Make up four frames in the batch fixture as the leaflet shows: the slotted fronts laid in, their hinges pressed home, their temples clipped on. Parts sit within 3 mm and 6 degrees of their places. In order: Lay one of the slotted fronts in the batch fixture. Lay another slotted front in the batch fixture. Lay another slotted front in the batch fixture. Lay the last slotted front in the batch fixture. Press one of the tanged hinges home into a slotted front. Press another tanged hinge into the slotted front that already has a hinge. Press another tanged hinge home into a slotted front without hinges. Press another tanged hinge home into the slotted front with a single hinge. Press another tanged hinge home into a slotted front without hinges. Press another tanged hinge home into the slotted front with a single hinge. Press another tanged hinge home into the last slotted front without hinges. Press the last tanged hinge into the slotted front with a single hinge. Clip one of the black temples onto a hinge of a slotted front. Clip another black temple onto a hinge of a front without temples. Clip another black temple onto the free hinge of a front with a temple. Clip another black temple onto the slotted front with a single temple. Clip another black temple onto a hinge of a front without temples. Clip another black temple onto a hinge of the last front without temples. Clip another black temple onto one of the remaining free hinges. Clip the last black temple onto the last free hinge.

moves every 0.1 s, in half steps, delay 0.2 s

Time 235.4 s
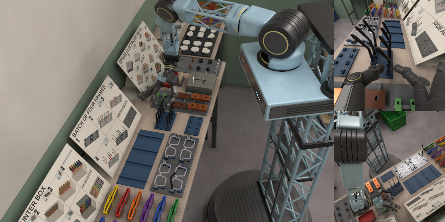C545 R472829596476557422404499528024t500475676i530624657m500523678r470625657e492687598

hold
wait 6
R502500499t500502500m500498501
Rm500498500r500499501
R503500500t500505498i500497502m500493498r500496504
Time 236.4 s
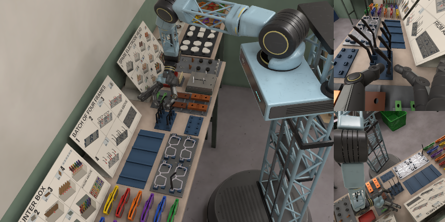C545 R471830595476557422404499528024t500475676i530624657m500523678r470625657e491687597

Rt500502500i500500499m500498500r500500499
Rt500504500i500501499m500496500r500501499
Rt500503501m500498501
Rt500504501m500496501
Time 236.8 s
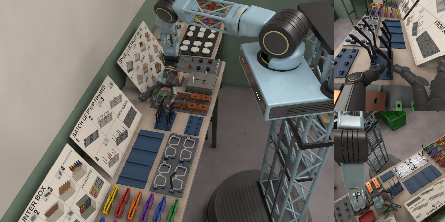C545 R472830595476558422404499528017t500478675i530622659m500519677r470622659e491687597

Rt500504500m500496500
Rt500505500m500495500
Rt500505500m500495500
Rt500505500m500495500
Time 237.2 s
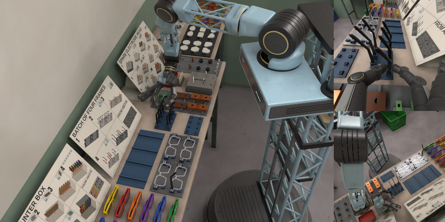C545 R472830595476557422404499528011t500482676i530625657m500516678r470625657e491687597

Rt500501499m500497499r500499501
Rt500503498i500496503m500493496r500496504
Rt500506496i500493506m500489494r500493506
Rt500507497i500493506r500493506
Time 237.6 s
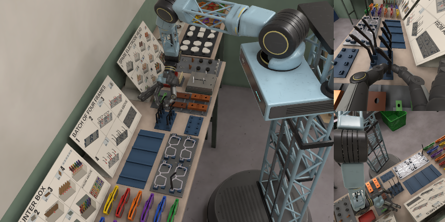C545 R472830595476557422404499528005t500485676i530625657m500514679r470625657e491687597

Ri500492506m500490496r500492506
Ri500492506r500492506
Ri500492506r500492506
Ri500492505r500492505
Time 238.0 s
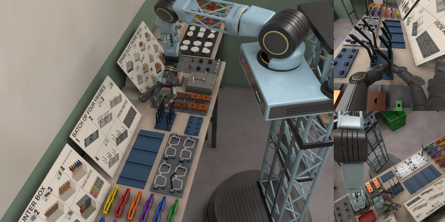C545 R472830595476557422404499528004t500485675i530617663m500512677r470618663e491687597

Ri500492505r500492505
Ri500492505r500492505
Ri500492505r500492505
Ri500492504
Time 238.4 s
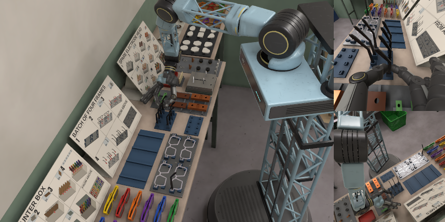C545 R472830595476557422404499528004t500485675i530607670m500512677r470607670e491687597

Ri500495502r500496502
hold
Ri500497501
Ri500496501r500499500
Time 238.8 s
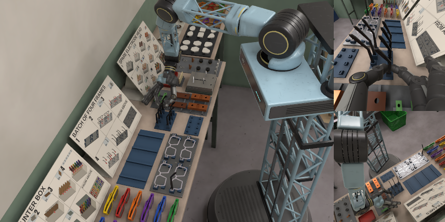C545 R472830595476557422404499528004t500485675i530598675m500512677r470599675e491687597

hold
Rr500498501
Rr500497501
R500498500t500509497i500501500m500486495
R500492500t500510496m500485494
R500484500r500499500
R500478500
R500472500
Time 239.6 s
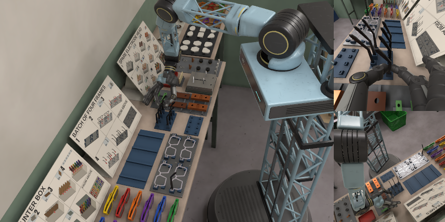C545 R472829596476557422404499528003t500486675i530595676m500512678r470595676e491687597

R501464502e497464503
R501454502e500454503
R500446500
R499438498
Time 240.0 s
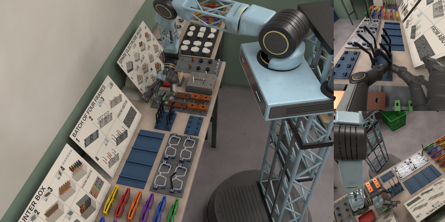C545 R472824596476558422404498528003t500486675i530595676m500512678r470595676e491681597

R499428498
R500422497
R500416497
R499412493
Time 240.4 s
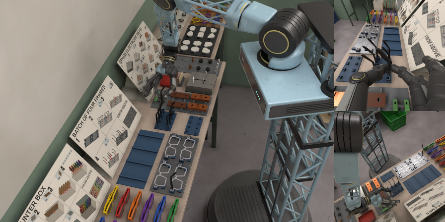C545 R472812596476558422404498529003t500486675i530595676m500512678r470595676e490669595

R500410482
R499426459
R496458426e490444461
R492488400e484464458
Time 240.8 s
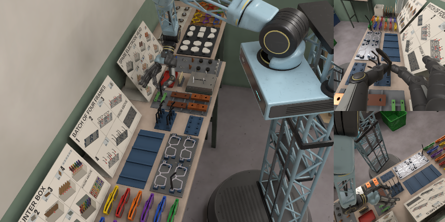C545 R472794594476558422404498529003t500486675i530595676m500512678r470595676e489654591

R492502390e479474455
R493504389
R495502390
R495502390
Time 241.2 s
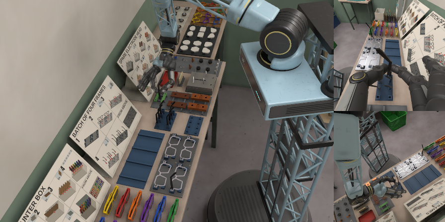C545 R471789576476558422404498529003t500486675i530595676m500512678r470595676e486644582

R496500395
R496500395
R496500392499500498500
R495500388
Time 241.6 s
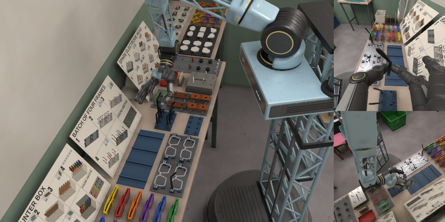C545 R469790555476557422404499528003t500486675i530595676m500512678r470595676e482640572

R496500386
R498496388
R499496389
R499496392
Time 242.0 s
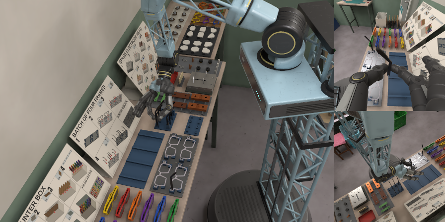C545 R468790532476557421404499528003t500486675i530595676m500512678r470595676e478638562

R496498389
R495500390
R496502395502500499500
R496504398
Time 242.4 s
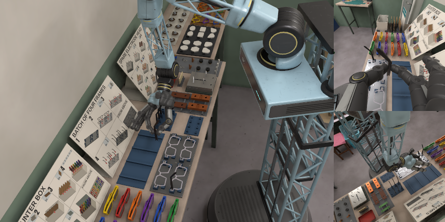C545 R468789510476557421404499528003t500486675i530595676m500512678r470595676e476635551

R493510397
R492524406
R493544429
R496562453
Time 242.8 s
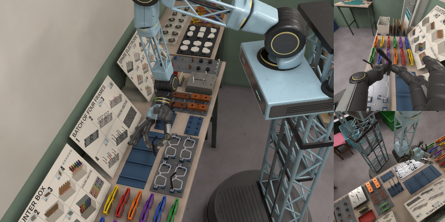C545 R466791489477558422404500528003t500486675i530595676m500512678r470595676e473635539

R497572476
R498572489
R499566496500500500500
R499556498
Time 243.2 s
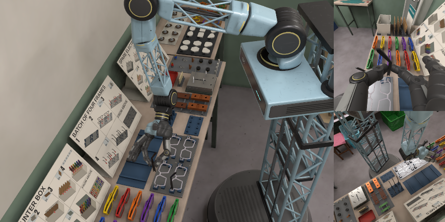C545 R465802478477558422404500528003t500486675i530595676m500512678r470595676e469647533

R499548498
R500540497
R500534497
R499528498
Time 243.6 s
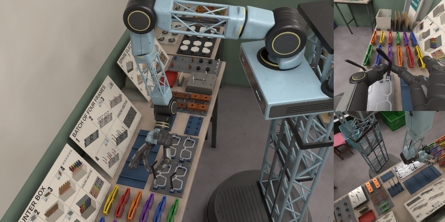C545 R465814477477557421404500528003t500486675i530595676m500512678r470595676e467659534

R500520500
R500512500
hold
R500502500
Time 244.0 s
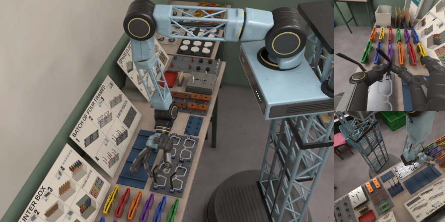C545 R465820477477558421404500528003t500486675i530595676m500512678r470595676e466665534

hold
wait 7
R502500499501502502500
R502502499501504504500
R503504497501506504500
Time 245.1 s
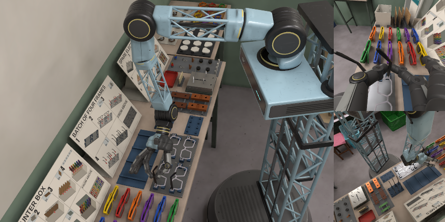C545 R465820477477558422404500528003t500486675i530595676m500512678r470595676e466666534

R503506497500506503500
R502506499
R500504500501502502500
R500502500
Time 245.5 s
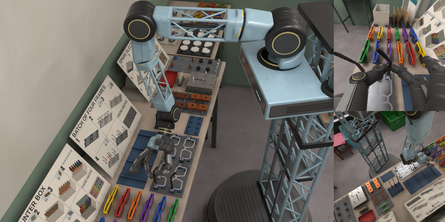C545 R465821476473558423405498531003t500486675i530595676m500512678r470595676e466667534

hold
hold
hold
hold
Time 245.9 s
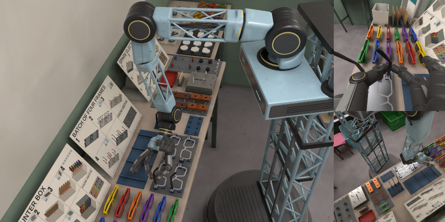C545 R465822476472558423405497532003t500486675i530595676m500512678r470595676e466668534

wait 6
R500502497
hold
R502504499
R501504502t500509497m500484493
R501506502
R500506503
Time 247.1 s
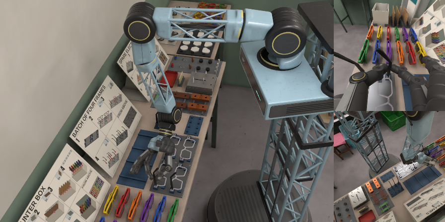C545 R465822476472558423405497532003t500486675i530595676m500512678r470595676e466668534

R500506500
R500504500
R500504500e499506493
R500506500
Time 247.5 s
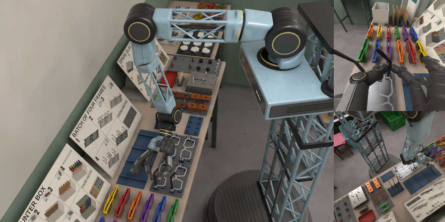C545 R465823476472558423405497532003t500486676i530595676m500512678r470595676e465669534

hold
R499504498
R500506500
R500506500
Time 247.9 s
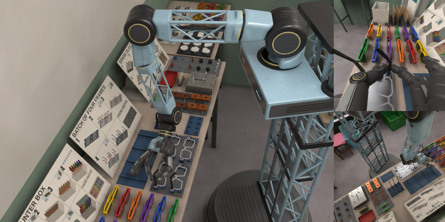C545 R465824476472558423405497532003t500486676i530595676m500512678r470595676e465670533

R500506500
R500506500
hold
hold
R500504500
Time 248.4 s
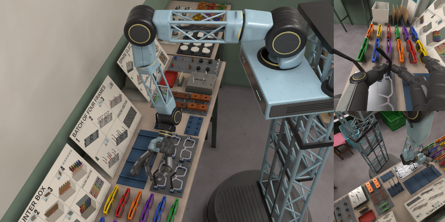C545 R465825476472558423405497532003t500486675i530595676m500512678r470595676e465671533

R500502500
R500500500
Rt500507497m500488495
R500500500t500502499m500496498
Rt500499500m500501500
hold
Rt500499500
Rt500499500m500501500
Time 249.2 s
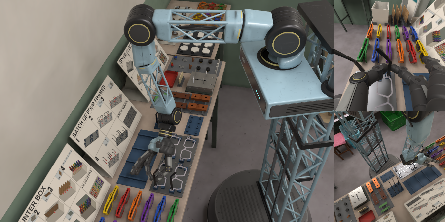C545 R465824476472558423405497532005t500485676i530595676m500513678r470595676e465670533

Rt500497500m500503500
Rt500492500i500510495m500507500r500510495
Rt500491500i500517491m500508500r500517491
Rt500493500i500517491r500517491
Ri500516489r500516489
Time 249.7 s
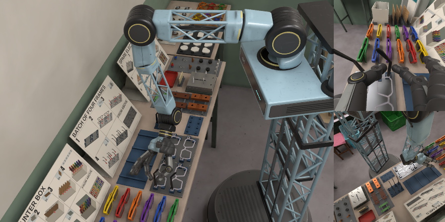C545 R465824476472558423405497532014t500480676i530599674m500518678r470599674e465670533

Rt500499500i500514489r500514489
Ri500511491r500511491
Ri500508494
Rr500504497
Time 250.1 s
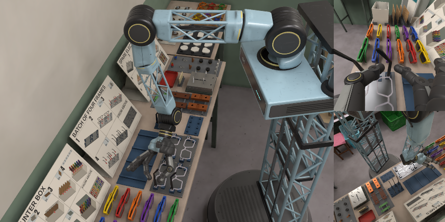C545 R465824476472558423405497532024t500475676i530619661m500523678r470619661e465670533

hold
hold
R502496506
R505492512
R506488519
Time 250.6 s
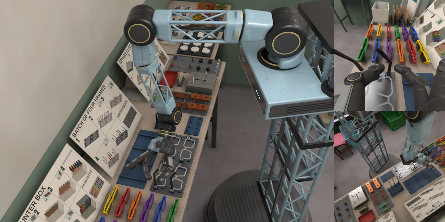C545 R465824476472558423405497532024t500475676i530625657m500523678r470625657e465670533

R507482520
R508472525
R508462525
R507452526
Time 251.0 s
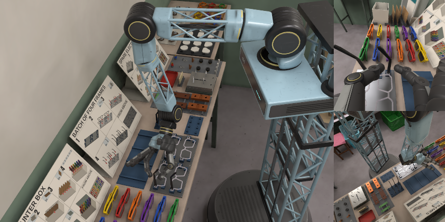C545 R466822479472558423405497532024t500475676i530625657m500523678r470624657e466668535

R507442523
R505434524
R506430532e516432512
R511436552499498498500e518438524
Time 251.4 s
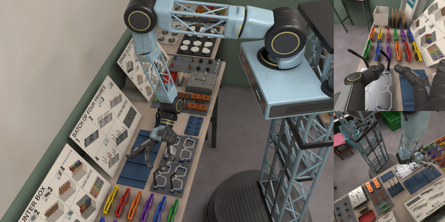C545 R468813484472558424405497532024t500475676i530625657m500523678r470624657e467659538

R514448573e519450540
R515466590e518470554
R517486599497498500500e516490558
R516498603
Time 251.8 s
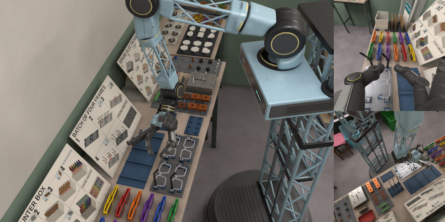C545 R470800494472558424405497532024t500475676i530625657m500523678r470624657e471646543

R514502604499498498500
R514502604
R516502603499498498500
R517502605499498498500
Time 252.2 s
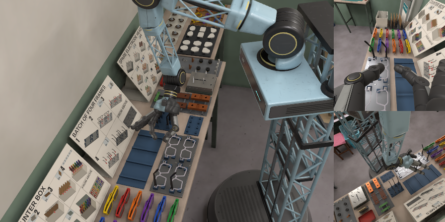C545 R473798514473558423405497531024t500475676i530625657m500523678r470624657e474645555

R515504609499496498500
R517504610
R517502607
R514500602
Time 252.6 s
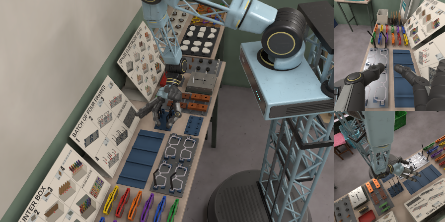C545 R476799535475557422405498530024t500475676i530625657m500523678r470624657e477647566

R513498600
R513498600
R517498602
R519500603
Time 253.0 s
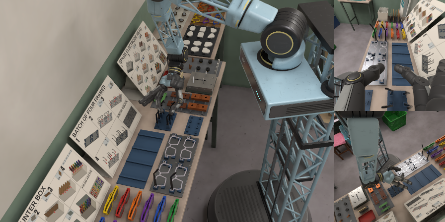C545 R479799556476557422404499529024t500475676i530625657m500523678r470624657e481650576

R517504605
R513514600
R512526590
R511546565
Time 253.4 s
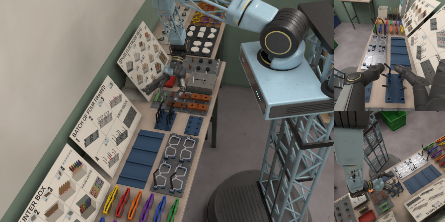C545 R483799577476557422404499529024t500475676i530625657m500523678r470624657e486654586

R509564537
R505572512502500499500
R500570497
R499560493
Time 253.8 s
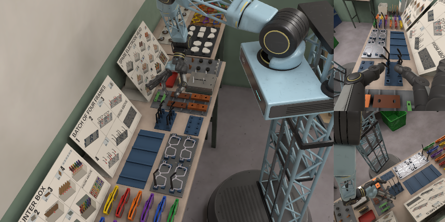C545 R485807591476557421404499529024t500475676i530625657m500523678r470624657e490665594

R502550493
R500540494e506532510
R500532494
R499524496
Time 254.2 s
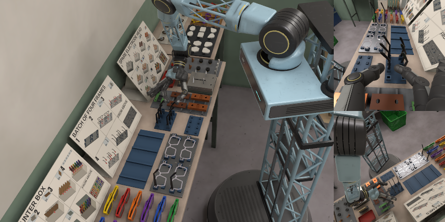C545 R485820591477557421404500528024t500475676i530625657m500523678r470624657e490676595

R500516497
hold
R502502499
hold
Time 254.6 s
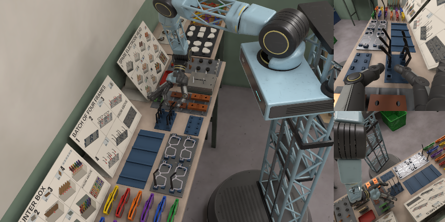C545 R485825590476558422404500529024t500475676i530625657m500523678r470624657e491680596

hold
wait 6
R499502496
R498504494
R496506490
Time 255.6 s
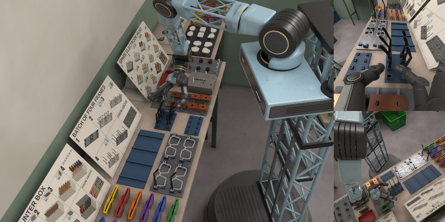C545 R485825590476558422404499529024t500475676i530625657m500523678r470624657e490681596

R494508487
R494512484
R494512481
R494512481
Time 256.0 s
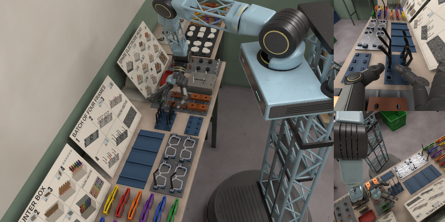C545 R485826588476558422404499529024t500475676i530625657m500523678r470624657e490681596

R494510484
R495508488
R496506493
hold
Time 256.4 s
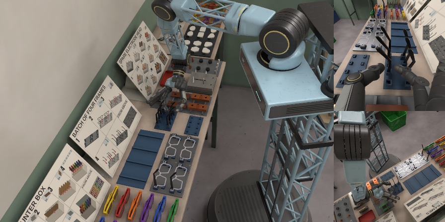C545 R483829585476558422404499529024t500475676i530625657m500523678r470624657e489683594

hold
hold
hold
hold
hold
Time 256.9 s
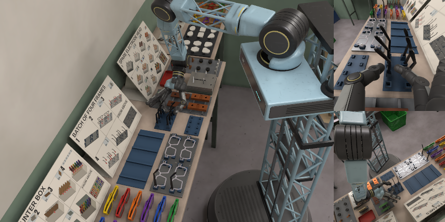C545 R483830584476558422404499529024t500475676i530625657m500523678r470624657e489683594

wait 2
Rm500499500
R502498499t500504499i500499501m500495498r500498502
Rt500501500i500500499m500499500r500501500
Rt500502500i500500499m500498500r500500501
Rt500504499i500498502m500495499r500496503
Rt500502500i500503497m500499500r500500499
Rt500504500m500496500r500502498
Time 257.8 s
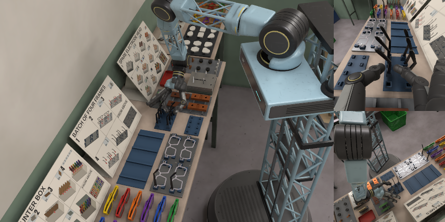C545 R483829584476558422404499529020t500477676i530621660m500520678r470624658e488683594

Rt500504501i500504496
Rm500497501
Rt500504500m500496500
Rt500505500m500496500
